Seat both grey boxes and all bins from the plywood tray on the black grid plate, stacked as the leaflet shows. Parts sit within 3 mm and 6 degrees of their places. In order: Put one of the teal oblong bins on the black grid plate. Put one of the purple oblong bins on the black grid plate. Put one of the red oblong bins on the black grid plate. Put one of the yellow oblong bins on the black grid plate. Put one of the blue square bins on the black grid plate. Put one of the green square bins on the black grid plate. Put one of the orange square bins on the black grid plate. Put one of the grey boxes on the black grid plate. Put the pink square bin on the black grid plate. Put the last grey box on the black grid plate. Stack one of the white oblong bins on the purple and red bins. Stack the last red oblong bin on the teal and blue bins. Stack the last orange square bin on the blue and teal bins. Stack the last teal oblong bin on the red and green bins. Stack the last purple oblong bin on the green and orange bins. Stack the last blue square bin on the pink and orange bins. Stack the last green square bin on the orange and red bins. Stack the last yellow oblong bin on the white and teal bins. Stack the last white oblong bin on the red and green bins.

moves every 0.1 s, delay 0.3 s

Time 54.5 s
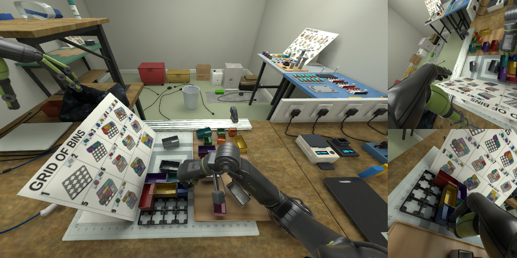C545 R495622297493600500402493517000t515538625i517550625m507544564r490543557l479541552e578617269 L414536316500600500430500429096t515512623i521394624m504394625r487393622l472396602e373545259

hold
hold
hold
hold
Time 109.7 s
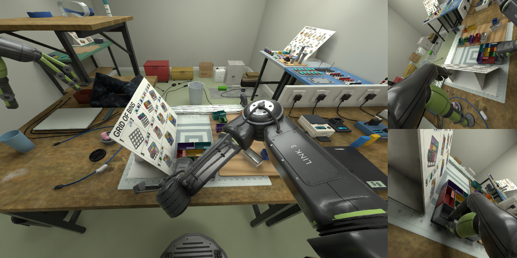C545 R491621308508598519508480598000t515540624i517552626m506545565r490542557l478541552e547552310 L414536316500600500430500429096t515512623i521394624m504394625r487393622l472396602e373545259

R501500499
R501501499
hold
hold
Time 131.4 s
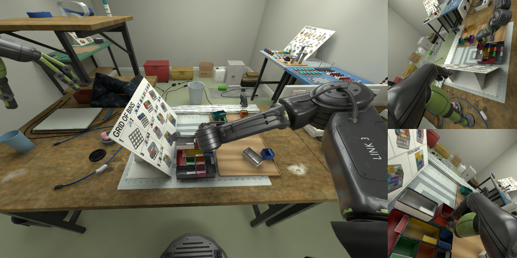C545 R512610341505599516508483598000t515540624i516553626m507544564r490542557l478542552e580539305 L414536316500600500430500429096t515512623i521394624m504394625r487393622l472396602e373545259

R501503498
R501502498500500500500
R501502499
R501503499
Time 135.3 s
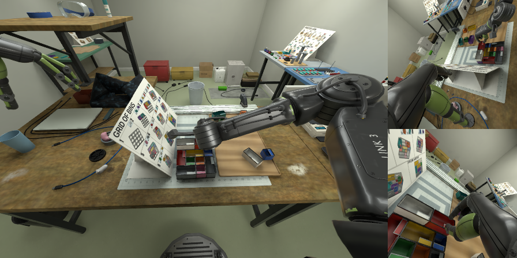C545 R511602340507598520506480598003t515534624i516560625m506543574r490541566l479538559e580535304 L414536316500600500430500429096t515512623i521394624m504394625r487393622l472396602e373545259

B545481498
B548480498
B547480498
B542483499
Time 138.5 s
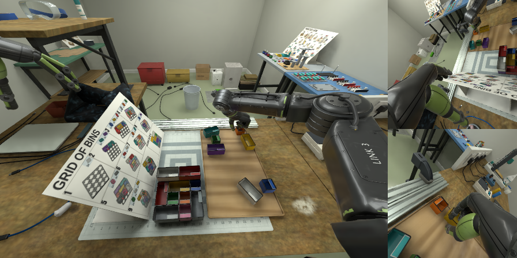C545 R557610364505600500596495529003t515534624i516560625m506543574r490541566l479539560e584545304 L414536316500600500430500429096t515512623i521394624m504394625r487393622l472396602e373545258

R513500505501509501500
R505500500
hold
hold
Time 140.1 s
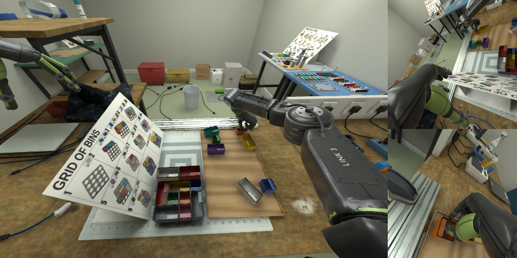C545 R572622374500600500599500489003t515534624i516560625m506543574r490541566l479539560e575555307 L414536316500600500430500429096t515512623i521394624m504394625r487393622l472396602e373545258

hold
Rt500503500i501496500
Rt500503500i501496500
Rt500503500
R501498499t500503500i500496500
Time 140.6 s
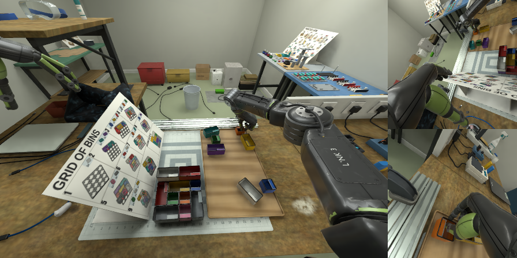C545 R572622374500600500599500489000t515537624i516556625m506543574r490541566l479539560e575555307 L414536316500600500430500429096t515512623i521394624m504394625r487393622l472396602e373545258

R501492498t500502499i500497499
R501484497500499500500t501506498i501493497m500500497r500500497l500500498
R498474494500496500500i501493497l501500497
R493467490500491500500t501512497i501493498m500500497r500500497
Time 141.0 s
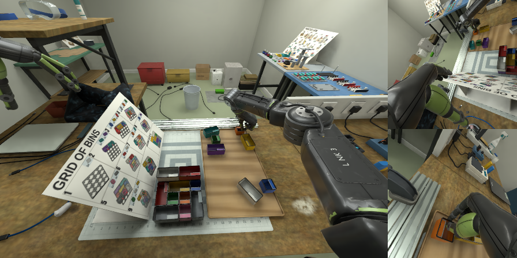C545 R572622374500600500599500489000t515539624i517554626m506543574r490541566l479539560e575555307 L414536316500600500430500429096t515512623i521394624m504394625r487393622l472396602e373545258

R488464486501485500500t501511497i501495498m500500497r500500497l501501497
R484465482501480500500m500500497r500500497
R479469477500474500500i501492497m500500497l500500498e523476488
R475474474500470500500m500500497r500500497l500500498e522478487
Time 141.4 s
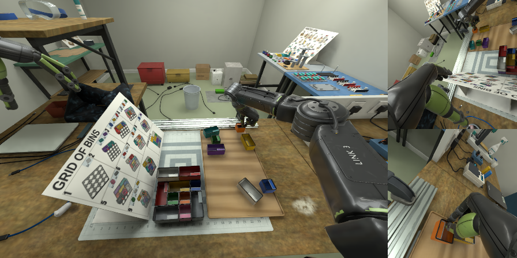C545 R570612372500600500600500496000t515538625i517550625m506543571r490541563l479539557e580549306 L414536316500600500430500429096t515512623i521394624m504394625r487393622l472396602e373545258

R475478472500468500500e522483486
R475480471500467500500m500500497r500501498l500501498e522486485
R477483470500468500500e519489486
R478486470500468500500e519492486
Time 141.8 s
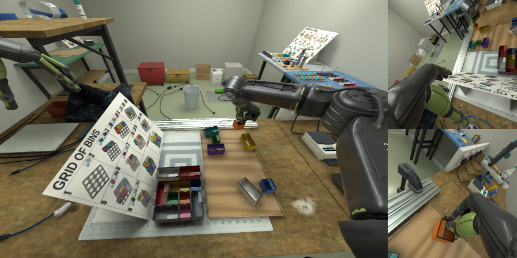C545 R561599363500600501595499532000t515540624i516553626m506544568r490540560l479540554e591539301 L414536316500600500430500429096t515512623i521394624m504394625r487393622l472396602e373545258

R478487471500468500500m500501499r500501499e518494486
R477486472500468501500e515495487
R476486473500468501500e514494487
R476485474500468501500
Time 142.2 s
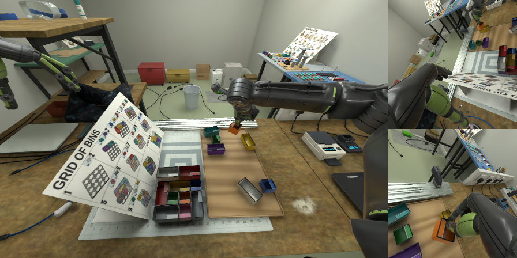C545 R550591351500600502568498573000t515540624i516552626m506544565r490541558l478541553e600534294 L414536316500600500430500429096t515512623i521394624m504394625r487393622l472396602e373545259

R476486473500467501500
R477488472500468501500
R477489472500468501500
R475489472500468501500
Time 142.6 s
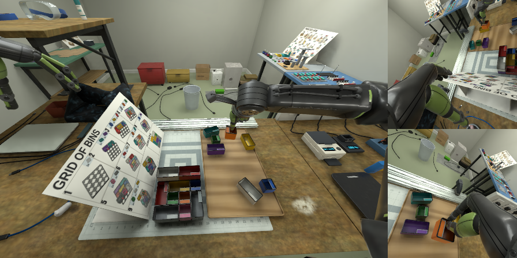C545 R539585340499600503526498596000t515540624i516552626m506545564r490542558l478541552e606532289 L414536316500600500430500429096t515512623i521394624m504394625r487393622l472396602e373545259

R474490471500467501500e505498494
R474491470500467501500
R475492471500468501500
R475494472499468501500
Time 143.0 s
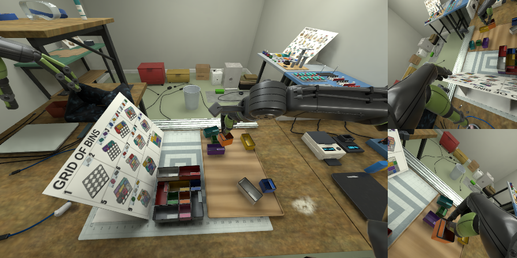C545 R528581328497600502478497598000t515540624i516552626m506545564r490542558l478541552e610532285 L414536316500600500430500429096t515512623i521394624m504394625r487393622l472396602e373545259

R475497472499468501500
R475500472499468501500
R475504471499468501500e489505512
R476509472499468501500e486508515
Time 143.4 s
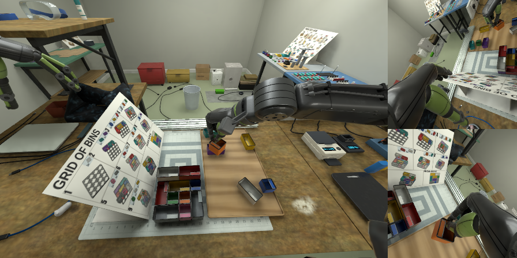C545 R517578316496600501435497576000t515540624i516552626m506545564r490542558l478541552e611532284 L414536316500600500430500429096t515512623i521394624m504394625r487393622l472396602e373545259

R479517476499472501500e485513516
R482526480499477501500
R487536485499483501500
R491544489500488501500
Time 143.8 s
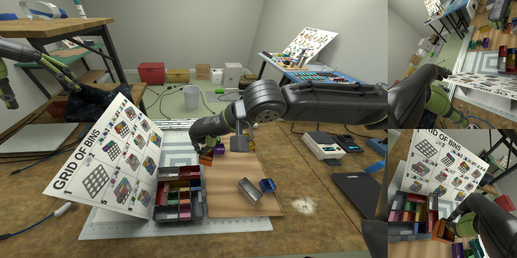C545 R505580304496600498407497537000t515540624i516552626m506545564r490542558l478541552e606534289 L414536316500600500430500429096t515512623i521394624m504394625r487393622l472396602e373545259

R496547494500493501500
R499544497e497524504
R501533498e497516502 Le500500500
R502521498
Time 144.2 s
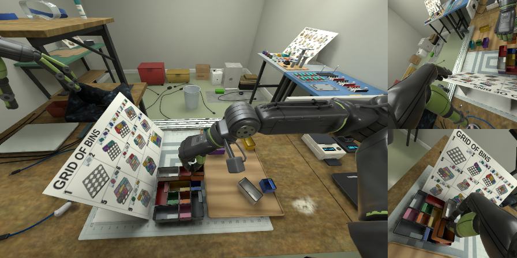C545 R499595298496600496401496510000t515540624i516552626m506545564r490542558l478541552e601544296 L414536316500600500430500429096t515512623i521394624m504394625r487393622l472396602e373545259

R501509500
R501504500
hold
hold
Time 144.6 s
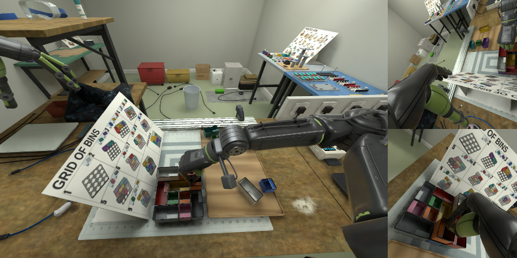C545 R498609297495600496400496508000t515540624i516552626m506545564r490542558l478541552e600551297 L414536316500600500430500429096t515512623i521394624m504394625r487393622l472396602e373544259

hold
hold
R502498499
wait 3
R500501501
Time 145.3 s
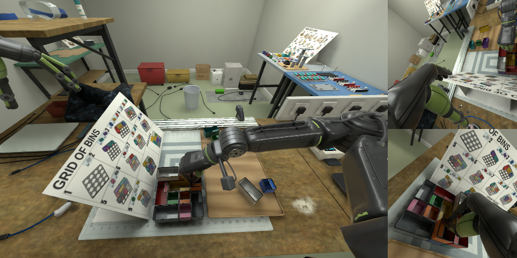C545 R498610297495600496400496508000t515540624i516552626m506545564r490542558l478541552e600552297 L414536316500600500430500429096t515512623i521394624m504394625r487393622l472396602e373545259

R499502503
R500503502500500501500
R501503501
R501502500
R501502499
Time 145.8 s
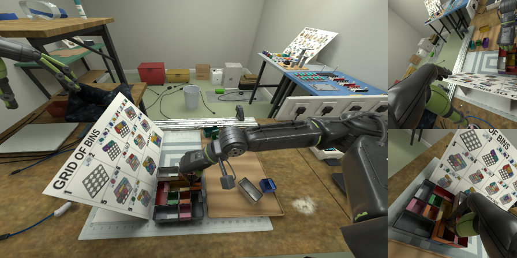C545 R498611298495600496400496508000t515540624i516552626m506545564r490542558l478541552e599552297 L414536316500600500430500429096t515512623i521394624m504394625r487393622l472396602e373545259

R501503499
R501503499
hold
R502501499
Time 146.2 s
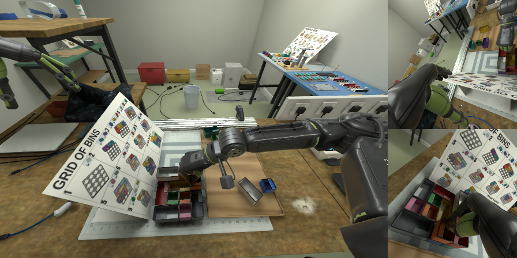C545 R498612298495600496400495508000t515540624i516552626m506545564r490542558l478541552e599554297 L414536316500600500430500429096t515512623i521394624m504394625r487393622l472396602e373545259

hold
hold
Rt500506499i501493498
R502500500t500502499i500498499
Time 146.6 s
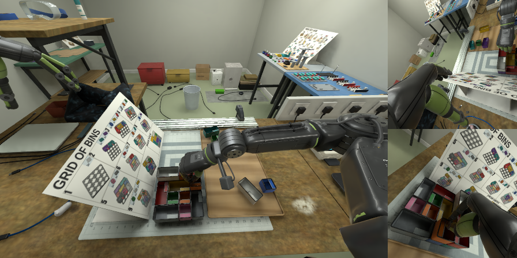C545 R498613299494600496400495508000t515540624i516552626m506545564r490542558l478541552e600554297 L414536316500600500430500429096t515512623i521394624m504394625r487393622l472396602e373545259

Rt500499500i500501500
R501500500t500497500i499503500
R502499499t500496499i499507500
R503498499t500494500i498514501m500499504r500500502l500500502
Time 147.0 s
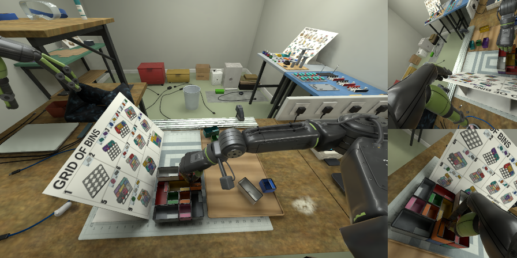C545 R498613299494600496400495508000t515540625i516553626m506545564r490542558l478541552e600554297 L414536316500600500430500429096t515512623i521394624m504394625r487393622l472396602e373545259

R503493499i499510499m500500506
R501488499t501498500i500504499r500498506l500498505
R500485499i500498499m500501504r500499505
R501484501500501500500t500501500m500500502r500499505l501499504
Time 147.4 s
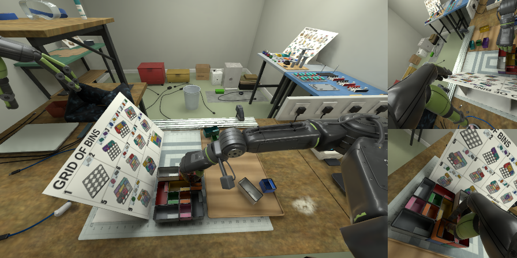C545 R498613299495600496400495508000t515535624i516557626m506544565r490542558l478541553e600554296 L414536316500600500430500429096t515512623i521394624m504394625r487393622l472396602e373545259

R505485509500505500500m500500502r500500502
R509486521501510500500m500500502r500500502
R514488536501517499500l500500501e508490494
R517492547500522499500e506492495
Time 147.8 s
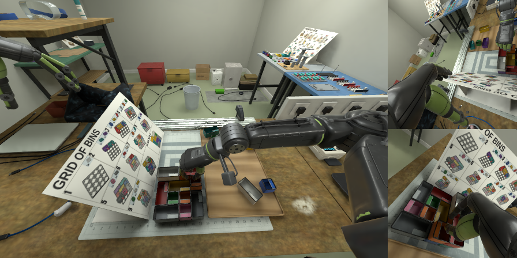C545 R499607299495600496401495509004t515533624i515561625m506545571r490541564l478539558e600551296 L414536316500600500430500429096t515512623i521394624m504394625r487393622l472396602e373545259

R518497552500524499500m500499501e503494497
R519501552501524499500e503499498
R519504551501524498500m500499501e499502501
R518505550501524498500e495502504
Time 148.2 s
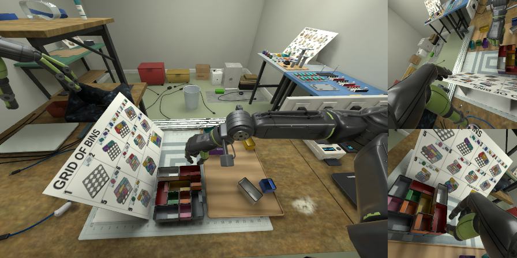C545 R504603314495600498405496531004t515534624i516560625m506545573r490540566l479539559e604548294 L414536316500600500430500429096t515512623i521394624m504394625r487393622l472396602e373545259

R518508551501524499500e492503506
R518509552501524499500
R518511551500524498500
R517510550500524498500
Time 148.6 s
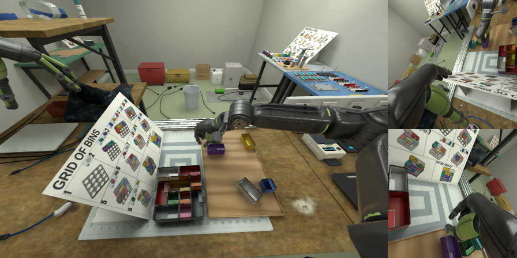C545 R512604336497600499422498563003t515534624i516560625m506543574r490541566l479539559e603548294 L414536316500600500430500429096t515512623i521394624m504394625r487393622l472396602e373545259

R516510550500524499500
R516510548501524499500e477505513
R513509539501520499500e478503512
R510507527501514499500
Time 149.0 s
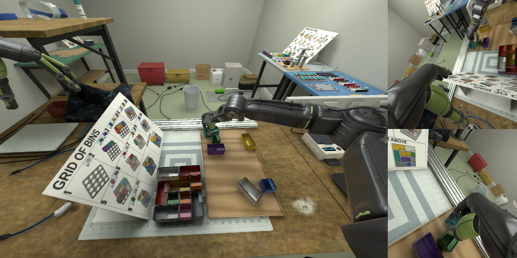C545 R519609359499600500450500586003t515534624i516560625m506543574r490541566l479539559e597550298 L414536316500600500430500429096t515512623i521394624m504394625r487393622l472396602e373545259

R505504513
R502501503501502500500
R501499499
hold
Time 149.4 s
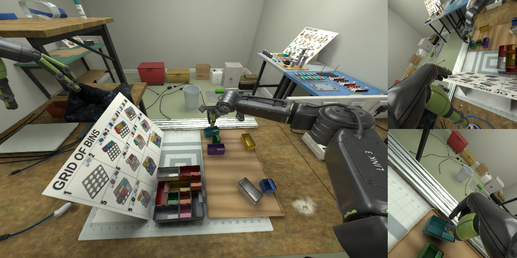C545 R525613376500600499477501597003t515534624i516560625m506543574r490541566l479539559e589552302 L414536316500600500430500429096t515512623i521394624m504394625r487393622l472396602e373545258

R501500499
R499509499
R498517499
R499519499
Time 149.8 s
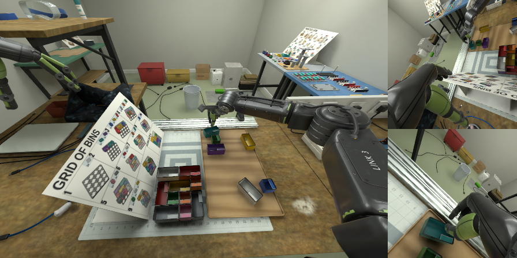C545 R526614377500600500478500598003t515534624i516560625m506543574r490541566l479539559e589552303 L414536316500600500430500429096t515512623i521394624m504394625r487393622l472396602e373545258

R501515500
R501509499500500500500
R501502499
hold
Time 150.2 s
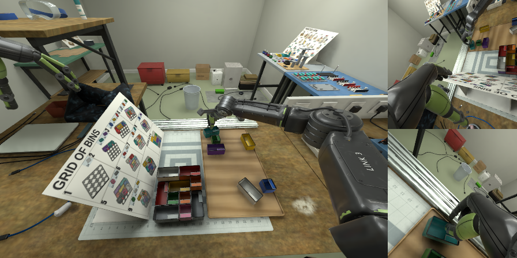C545 R525620377500600500478500598003t515534624i516560625m506543574r490541566l479539559e587555303 L414536316500600500430500429096t515512623i521394624m504394625r487393622l472396602e373545258

hold
Rt500505500i500496500
hold
Rt500505500i500496500
Rt500505500i500496500
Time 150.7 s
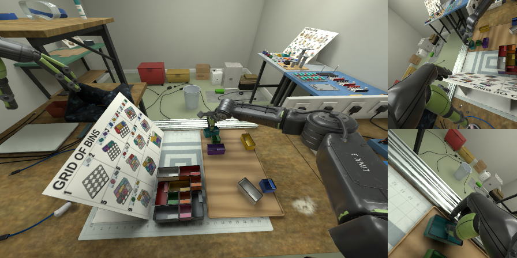C545 R525622377500600500478500598003t515534624i516560625m506543574r490541566l479539559e587557303 L414536316500600500430500429096t515512623i521394624m504394625r487393622l472396602e373545258

Rt500505500i500496500
Ri501495500
R501498499t500503499i500498499
R501492499t501507497i501494497m500500498r500500498l500500499
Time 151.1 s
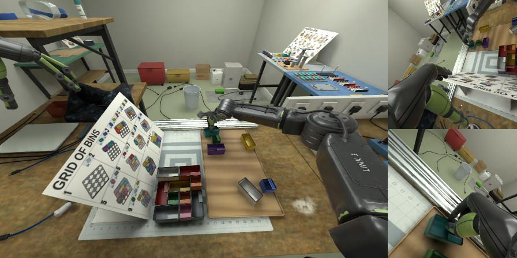C545 R525622377500600500478500598000t515539625i516556625m506543574r490541566l479539559e587557303 L414536316500600500430500429096t515512623i521394624m504394625r487393622l472396602e373545258

R500484498t501508497i501493497m500500497r500500497l501500497
R498473494500498500500t501508497m500500497e502485500
R494465489500496500500m500500497r500500497e504480499 Le500500500
R488463479500492500500m500500497r500500497l500500498e506479497
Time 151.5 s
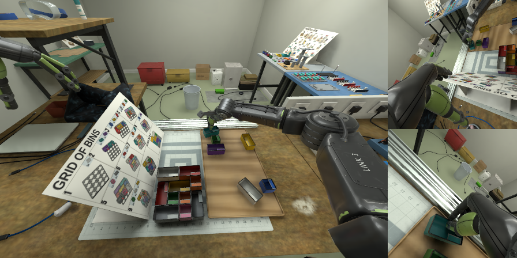C545 R525621377500600500478500598000t515541625i516554626m506543574r490541566l479539559e587556303 L414536316500600500430500429096t515512623i521394624m504394625r487393622l472396602e373545258

R482466468500487500500m500500497l500500498
R476472460500484500500m500500497r500500497l500500498
R474480455500482500500m500500497l500501498
R473486454500481501500
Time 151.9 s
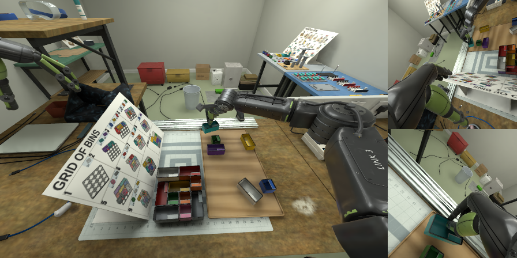C545 R522608373500600500472500596000t515542624i516554625m506544570r490540562l479539556e589549302 L414536316500600500430500429096t515512623i521394624m504394625r487393622l472396602e373545258

R472489455500481501500m500501498r500501498l500501498
R471492454500481501500e497495501
R471494454500481501500e493496503
R472494453500481501500t501507498i501492498m500500499r499501499l500501499e493495503
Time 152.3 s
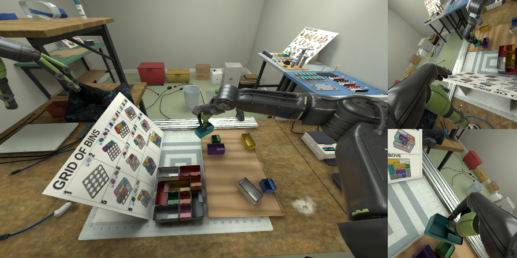C545 R510599355500600501448499586000t515542624i516554625m506544566r490540559l479540554e593545300 L414536316500600500430500429096t515512623i521394624m504394625r487393622l472396602e373545259

R473495452500481501500
R473496453500481501500
R472497454500481501500
R471496453499481500500
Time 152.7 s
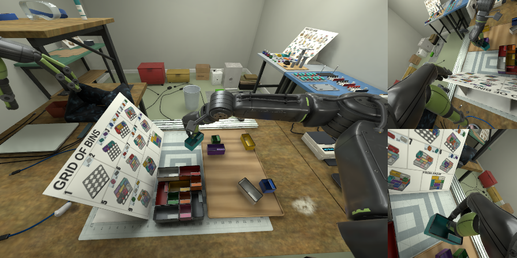C545 R497596336499600502426498568000t515542624i516554626m506545565r490541558l478541552e591543301 L414536316500600500430500429096t515512623i521394624m504394625r487393622l472396602e373545258

R471495451500481500500
R472496450500481501500e474496508
R472499451500482501500e471497508
R475500459500483501500e471500507
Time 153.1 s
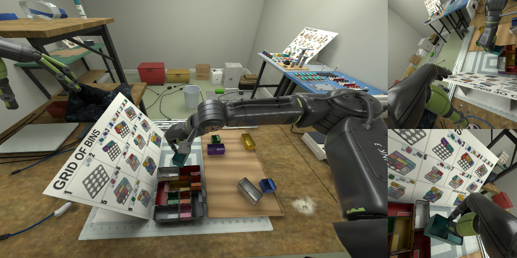C545 R484595316498600501410497544000t515541625i516553626m507544564r490542557l478541552e584542304 L414536316500600500430500429096t515512623i521394624m504394625r487393622l472396602e373545259

R480501466499485501500
R487504476499490501500
R493509485500494501500
R498513492
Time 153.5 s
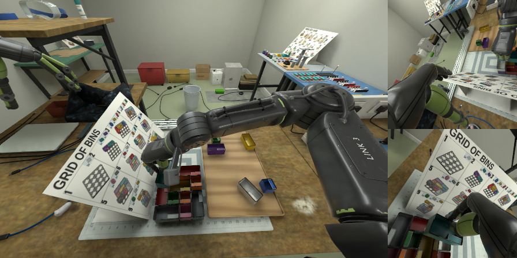C545 R472594296497600501402497518000t515541625i516553626m507544564r490542557l478541552e572541308 L414536316500600500430500429096t515512623i521394624m504394625r487393622l472396602e373545259

R501517496
R501522498
R500525499
R500523499
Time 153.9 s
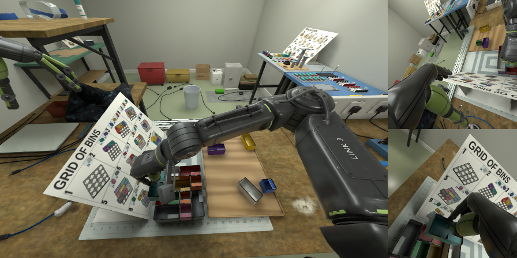C545 R468598289496600500400496508000t515541625i516553626m507544564r490542557l478541552e567544309 L414536316500600500430500429096t515512623i521394624m504394625r487393622l472396602e373545259

R501517499
R501509499
hold
hold
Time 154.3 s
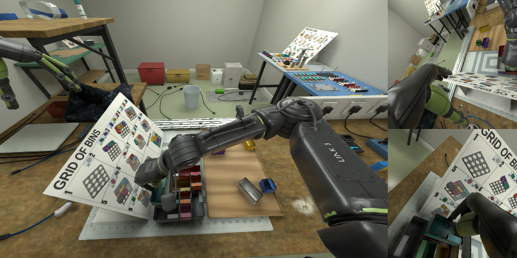C545 R467609289496600500400496508000t515541625i516553626m507544564r490542557l478541552e566551310 L414536316500600500430500429096t515512623i521394624m504394625r487393622l472396602e373545259

hold
R501500501500499500500
R501501504500498500500
R502501504
R502500502500499500500
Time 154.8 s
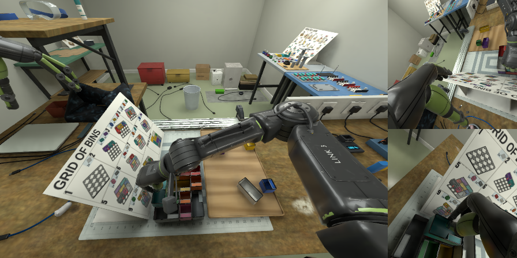C545 R467611289496600500400496508000t515541625i516553626m507544564r490542557l478541552e566553310 L414536316500600500430500429096t515512623i521394624m504394625r487393622l472396602e373545259

R502501500
R501502500
R501503500
R501503499
